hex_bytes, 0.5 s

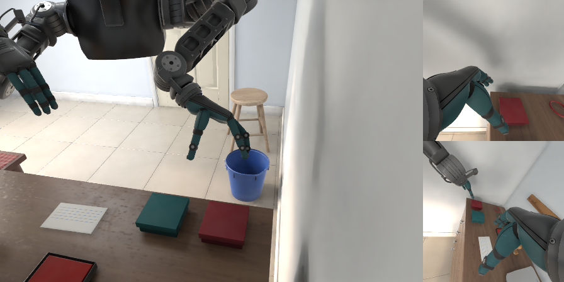R -385 245 561, 14 99 1, 72 -9 -69, 96, tips 15 -12 123, 21 106 124, 4 106 125, -13 107 122. L 1 355 491, 1 77 -64, -100 0 -1, 96, tips 15 12 123, 21 -106 124, 4 -106 125, -13 -107 122. Base. Camera 495, -2 55 84, 100 4 0

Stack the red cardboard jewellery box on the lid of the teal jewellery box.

8008008008008008000008008008008008008008008008008008008007BF75BA9573AAD4AA4000800800800800800800800800800800800800800800800
